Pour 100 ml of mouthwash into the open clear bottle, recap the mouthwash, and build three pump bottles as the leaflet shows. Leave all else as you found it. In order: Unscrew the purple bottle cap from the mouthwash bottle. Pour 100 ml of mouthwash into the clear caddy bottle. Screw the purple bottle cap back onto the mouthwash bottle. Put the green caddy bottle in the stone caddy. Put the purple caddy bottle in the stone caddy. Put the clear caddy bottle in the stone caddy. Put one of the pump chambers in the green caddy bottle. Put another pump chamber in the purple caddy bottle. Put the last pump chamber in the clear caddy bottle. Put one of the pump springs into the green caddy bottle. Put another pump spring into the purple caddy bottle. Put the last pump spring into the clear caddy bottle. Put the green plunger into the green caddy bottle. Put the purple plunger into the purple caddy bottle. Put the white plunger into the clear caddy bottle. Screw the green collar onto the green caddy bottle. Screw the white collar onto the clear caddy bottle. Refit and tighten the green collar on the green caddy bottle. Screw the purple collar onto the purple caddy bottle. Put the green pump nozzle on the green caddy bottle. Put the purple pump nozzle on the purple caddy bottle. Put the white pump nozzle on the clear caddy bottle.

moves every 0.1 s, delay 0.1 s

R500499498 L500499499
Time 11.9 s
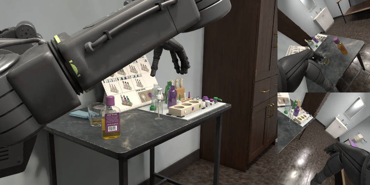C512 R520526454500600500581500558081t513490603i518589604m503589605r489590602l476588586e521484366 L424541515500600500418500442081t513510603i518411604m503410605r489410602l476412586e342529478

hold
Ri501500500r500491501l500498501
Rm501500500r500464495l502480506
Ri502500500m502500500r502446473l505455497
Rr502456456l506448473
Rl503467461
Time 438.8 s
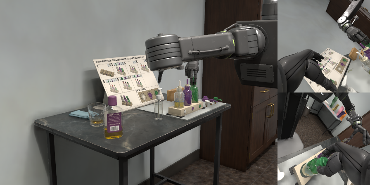C512 R570560615500600500469500405026t512520604i520557605m505560605r491536547l481535543e647502646 L521543571493577564509564424080t513507604i518414605m503415606r489414603l476414587e518512452

Rt501512497m500491497
R501500500t501512497
Rt501509498i499497499m500494498
Rt501507499i499498500m500495499
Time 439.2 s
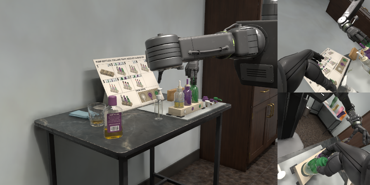C512 R570560615500600500469500405026t512520604i520556605m505560605r491536547l481535543e647502646 L521543571493577564509564424080t513507604i518414605m503415606r489414603l476414587e518512452

Rt500507499i499499500
Rt500510498i499497499m500493498
R501501499t500512497i499495498m500492497
R501503499t500510498i500496499
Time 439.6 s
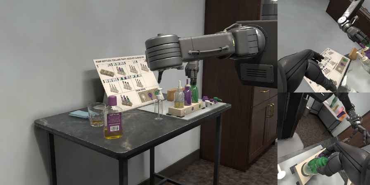C512 R570560615500600500469500405026t512520604i520556605m505560605r491536547l481535543e647502646 L521543571493577564509564424080t513507604i518414605m503415606r489414603l476414587e518512452

R501505499t501511497
R501505500500505500500t501513496i500496499m500492497
R501503500500515500500t501513497i499496499e508495500
R501503500500529500500t501517496i499494499m500490497
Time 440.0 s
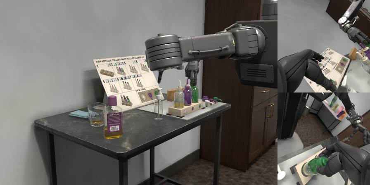C512 R570561615500600500464500407025t512520604i520555605m505559605r491536547l481535543e648502646 L521543571493577564509564424080t513507604i518414605m503415606r489414603l476414587e518512452

R501502501501546500500t503525492i498491498m500487496
R500503501501559500500t505531488i498488496m499483494
R501502501500564501500t508529490i498491497m499484494e526475496
R501502499499563501500t510525492i499494498m499487496e519483497
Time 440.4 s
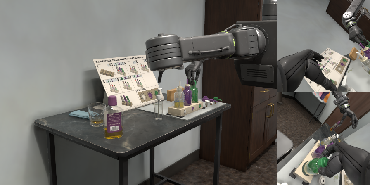C512 R571562615502600502420503440022t506521603i520551604m506560605r491536547l481535543e656497646 L521543571493577564509564424080t513507604i518414605m503415606r489414603l476414587e518512452

R501502499499562502500t512520495i499499500m499489497e512501499
R500502500499564502500t510512497i500504501m498491498
R498500501500567503500t497498501i500503501m499497500r500501499l500500499
R499498502501571503500t495490503i501504502m500500502r500499501l501500500e471507502
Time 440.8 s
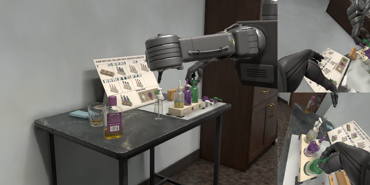C512 R571563615504600500400504505010t518531602i519552604m505556604r491537546l481535543e658498646 L521543571493577564509564424080t513507604i518414605m503415606r489414603l476414587e518512452

R499499502502573503500r500498504l501499503e451494499
R499499501502573503500m500499500r500498505l501498504e433474491
R500500501502573502500t498498500r500498505l500498504e419450477
R501500501503573501500e413433461
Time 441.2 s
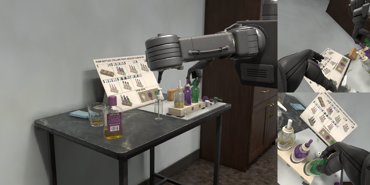C512 R570563615501600497434503575023t514521605i520554605m506558606r491535551l482533546e641492644 L521543571493577564509564424080t513507604i518414605m503415606r489414603l476414587e518512452

R502499502503573500500r500499503l500500502e416432448
R503498503504573499500e426444443
R503496502503558499500e447463454
R502496501503536499500
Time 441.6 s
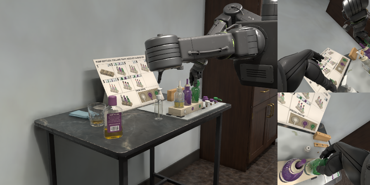C512 R570563615500600499504501600023t514520604i520554605m506558606r491534553l482533548e618474628 L520543571493577564509564424080t513507604i518414605m503415606r489414603l476414587e518512452

R502497501
R502499501501506500500
hold
hold
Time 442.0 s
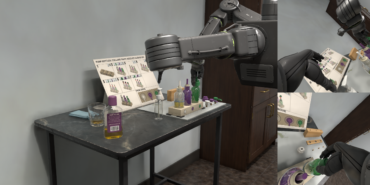C512 R570562615500600500519500598024t514520605i520554605m506558606r491534553l482533548e614472625 L521543571493577564509564424080t513507604i518414605m503415606r489414603l476414587e518512452

R501499500500500499500
hold
hold
R502500500
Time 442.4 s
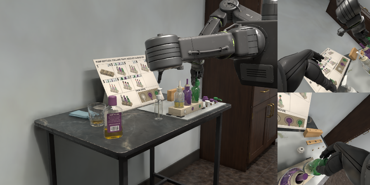C512 R570562615501600500519500598024t514520605i520554605m506558606r491534554l482533548e614472625 L521543571493577564509564424080t513507604i518414605m503415606r489414603l476414587e518512452

hold
hold
R503500500
hold
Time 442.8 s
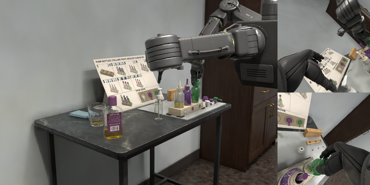C512 R570562615501600500519500598024t514520605i520554605m506558606r491534554l482533548e614472625 L521543571493577564509564424080t513507604i518414605m503415606r489414603l476414587e518512452

hold
R502500501
hold
hold
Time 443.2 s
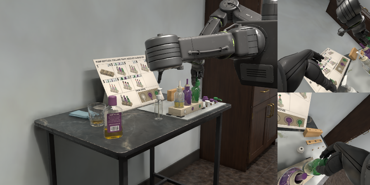C512 R571563615501600500519500598024t514520605i520554605m506558606r491534554l482533548e614472625 L521543571493577564509564424080t513507604i518414605m503415606r489414603l476414587e518512452

hold
R501497500r500500501e500496497
R501494500500499500500t500501500m500499500e500491493
R501494500500494500500t500499500m500501500r500500499e501485490
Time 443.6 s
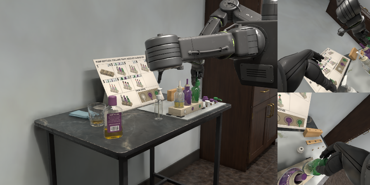C512 R571562616501600500518500598024t514520605i520554605m506558606r491534554l482533548e614471624 L521543571493577564509564424080t513507604i518414605m503415606r489414603l476414587e518512452

R502496500500485500500i500501500r500500499e503482489
R501498500500467500500t500498500i500502500m500502500e513482496
R502499500500450500500t500497500i500503500m500503500
R502499499499438500500t500496500i500505500m500504500e547507531
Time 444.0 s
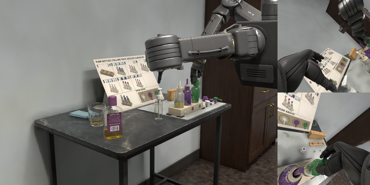C512 R570561616501600500489500599028t515518605i520556605m506560606r491534553l482533548e618465623 L521543571493577564509564424080t513507604i518414605m503415606r489414603l476414587e518512452

R502499498499432500500t499492500i500512500m500508500r500500501l500500501e566530549
R502499499499430501500t498494500i500510500m500506500r500500502e579551555
R501499500500430501500t498497500e584560549
R502499501500430502500e581561536
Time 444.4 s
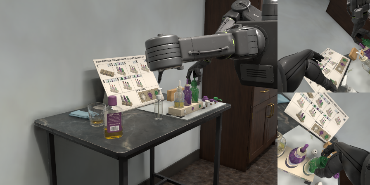C512 R570561615502600499424503565043t513511605i520567606m506567606r491534555l482533549e639476638 L521543571493577564509564424080t513507604i518414605m503415606r489414603l476414587e518512452

R502499502501431502500e569555523
R502499502500434502500e550537512
R501499502500438502500
R500499502499442503500e514518503
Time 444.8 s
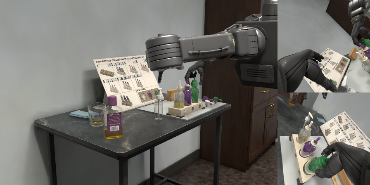C512 R571562615504600501400504496044t513511605i520567606m506568606r491534555l482533549e657489644 L521543571493577564509564424080t513507604i518414605m503415606r489414603l476414587e518512452

R499498502499443503500e505527505
R499498501498442502500
R500498500497438501500
R500498498497438501500
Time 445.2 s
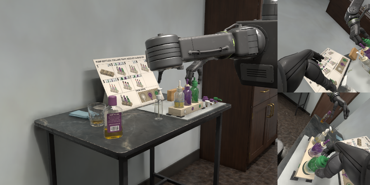C512 R571562616502600502423503437044t513511605i520567606m506568606r491534555l482533549e656497646 L521543571493577564509564424080t513507604i518414605m503415606r489414603l476414587e518512452

R500498497497454502500
R500498497
hold
hold
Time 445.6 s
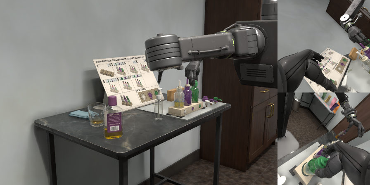C512 R571561615500600500453500412044t513511605i520567606m506568606r491534555l482533549e651502646 L521543571493577564509564424080t513507604i518414605m503415606r489414603l476414587e518512452

R501499500500499500500
hold
hold
hold
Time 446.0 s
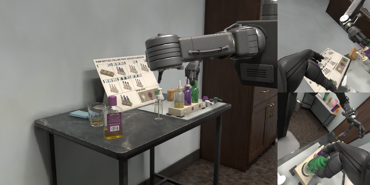C512 R571561615500600500454500411044t513511605i520567606m506568606r491534555l482533549e651502646 L521543571493577564509564424080t513507604i518414605m503415606r489414603l476414587e518512452

hold
hold
R501499499
hold
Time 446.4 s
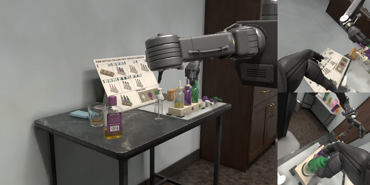C512 R571561615500600500454500411044t513511605i520567606m506568606r491534555l482533549e651502646 L521543571493577564509564424080t513507604i518414605m503415606r489414603l476414587e518512452

hold
Rt500505500i500496500m500496500l501499501
R501499499t500506500i500495500m500494500
Rt500506500i500495500
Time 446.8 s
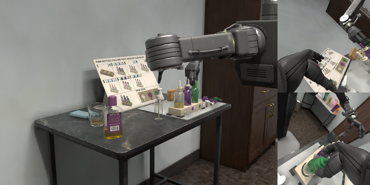C512 R571561615500600500454500411037t513515605i520564606m506564606r491534555l482533550e651502646 L521543571493577564509564424080t513507604i518414605m503415606r489414603l476414587e518512452

Rt500505500i500494500m500494500
R501500499t500505500i500494500m500495500
R501501499t500504499i500497499m499496499
R501503499t502525492i498489497m499488495r500500498l500500498
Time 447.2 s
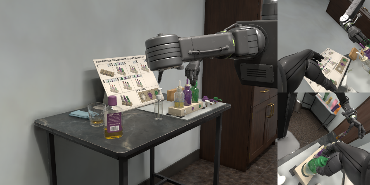C512 R571561615500600500454500411029t513518605i520559606m506560606r491534555l482532550e651502646 L521543571493577564509564424080t513507604i518414605m503415606r489414603l476414587e518512452

R501505500500502500500t505542479i497480493m499480490
R501505500500511500500t506545475i497478492m499478489r500500497l501500498
R501504500500523500500i498477491m499476489l501500498e514495500
R501504500500539500500t505541478i498478492m500478490r500500498e519486498
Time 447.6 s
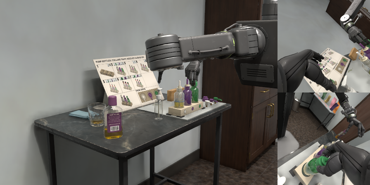C512 R571562615500600500446500416024t512521604i520557605m504559605r491534553l483533548e652502646 L521543571493577564509564424080t513507604i518414605m503415606r489414603l476414587e518512452

R500504500500553500500t505537482i498482494m501481492r500500498l500500498e522478497
R501504500500560500500t506530488i497488496m498484494r500500498l500500498e521484497
R501504499499561501500t509522493i498493498m495488496r500500498e518499499
R501504500499562501500t514514497i498498500m496490498r500500498l500501498e510510501
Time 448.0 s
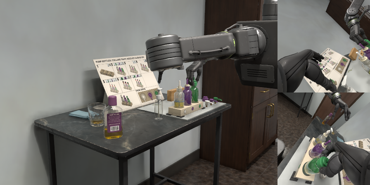C512 R571562615502600501408502461023t503521603i521554604m507560605r492533550l482533546e659497646 L521543571493577564509564424080t513507604i518414605m503415606r489414603l476414587e518512452

R500503501500565502500t515510499i498500501m498492499r500501498e497514502
R499502501501568503500t508505499m500495499r500501498
R498502500501570503500t505504499i499498499m500496499l500501499e462504501
R498501500501570503500t505507499i499496499m500494499r500501499e446488498
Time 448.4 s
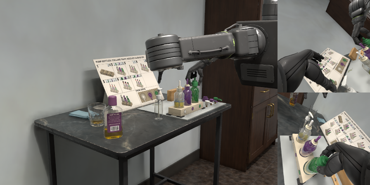C512 R571563615503600499405503531026t513520604i520558605m505559605r492534548l482534544e656500646 L521543571493577564509564424080t513507604i518414605m503415606r489414603l476414587e518512452

R499500499501570502500t500514497i499493498m500492498r500501500l500501500e431466490
R500499499502569501500t499526492i499488497m500487496e418442475
R501500500503570501500t502538482i498482493m500481491e414430460
R502499502503570500500t506537483i497484494e418433448
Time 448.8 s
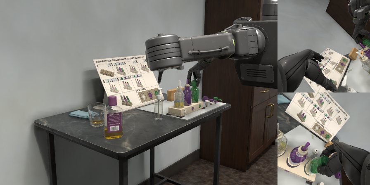C512 R570563615501600497453503588024t508521604i521555605m506560605r492535548l482535544e633486640 L521543571493577564509564424080t513507604i518414605m503415606r489414603l476414587e518512452

R503499502503570499500t509531487i497487496m498481493r500501499l500500499e429446444
R503499502502555499500t511526490i497491497m497483494e449465455
R502499501502534500500t512521494i498494499m498486496
R502500501501516500500t509515496i498496499m500489497
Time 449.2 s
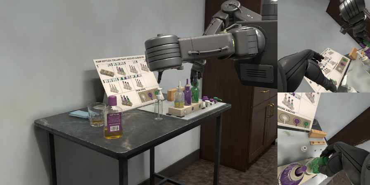C512 R571563615500600499514501599025t512521604i520557605m505560605r492536547l482535543e615472626 L520543571493577564509564424080t513507604i518414605m503415606r489414603l476414587e518512452

Rt505511498i499496500m500491498
Rt500505499i499498500m500494499
Rm500495499
Rr500500501l500500501
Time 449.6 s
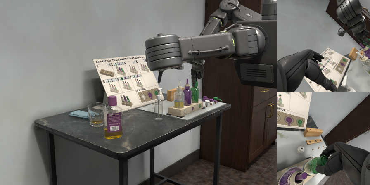C512 R571563615500600500519500598027t515520605i520558606m505560606r492536547l482535543e614471625 L521543571493577564509564424080t513507604i518414605m503415606r489414603l476414587e518512452

Rt500510498i499496499m500493498
Rt500512498i499495499
R502497500t500505499i500498499m500497499
R502493500t500499500i500501500m500501500r500500499l500500499e501491494
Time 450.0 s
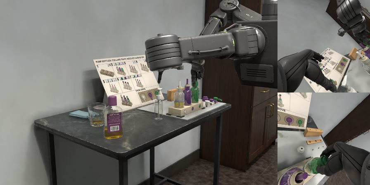C512 R571563615500600500519500598027t514520605i520558605m505560606r492536548l482535544e614471625 L521543571493577564509564424080t513507604i518414605m503415606r489414603l476414587e518512452

R501493500500495500500t500498500i500502500e501485490
R501494500500487500500t500498500i500502500m500502500e502481487
R500497500500470500500t500498500i500503500m500502500e511482494
R501498500500452500500t500496500i500505500m500504500
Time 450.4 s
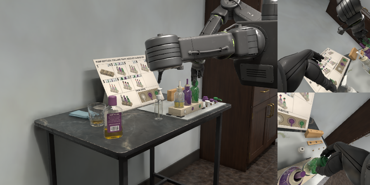C512 R571561615500600500506500600031t514517605i520560605m505562606r492536547l481535543e615466622 L521543571493577564509564424080t513507604i518414605m503415606r489414603l476414587e518512452

R502499500500438500500t500494500i500507500m500506500r500499504l500500501e547509532
R502499499500430500500t499495500r500499503l501499504e567532551
R502500499499428501500m500502499r500498504e582551558
R502500499500428501500r500499504l501498503e585560550
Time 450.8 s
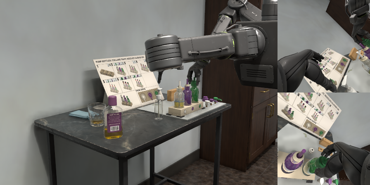C512 R570561615502600499439502579043t513512605i520567605m505567606r492535551l482534546e633472634 L521543571493577564509564424080t513507604i518414605m503415606r489414603l476414587e518512452

R502499500500428502500r500499504l500498503e583561537
R502499501500428502500r500500503l500499502e571554523
R502499502500432502500e550534511
R501499503500437503500r500500501l500500501
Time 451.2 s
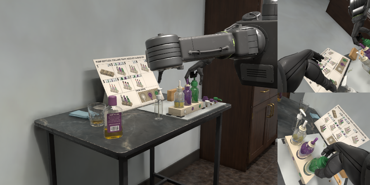C512 R571562614504600500401504511043t513511605i520567605m505567605r492534555l482532549e655488644 L521543571493577564509564424080t513507604i518414605m503415606r489414603l476414587e518512452

R499498502499442503500l500500501e513516503
R498497502499443503500e503527505
R499498501498441502500l500501501
R500498500498436501500
